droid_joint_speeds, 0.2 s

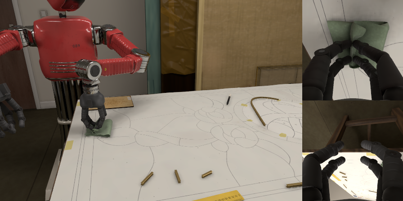R joints 89 13 -63 47 76 -81 -143, 750 -90 118, 21 32 -93, -97 16 -16, 32, tips 18 -24 147, 18 24 147, -18 24 147, -18 -24 147. L joints 79 27 -71 79 72 -97 -51, 609 155 24, -1 0 -100, 16 99 0, 0, tips 18 7 148, 18 -9 148, -18 -9 147, -18 8 148. Torso joints 324. Camera 1407 220 458, -90 19 -39, 21 98 0

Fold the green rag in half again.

[0.00, 0.00, 0.00, 0.00, 0.00, 0.00, 0.00, 0.75, 0.000, 0.000, 0.000, 0.000, 0.000, 0.000, 0.000, 0.000, 0.000, 0.000, 0.000, 0.000, -0.01, 0.04, 0.01, 0.01, 0.00, 0.00, -0.03, 0.96, 0.000, 0.104, 0.016, 0.000, -0.109, 0.026, 0.000, -0.109, 0.024, 0.000, 0.114, 0.029, 0.000]
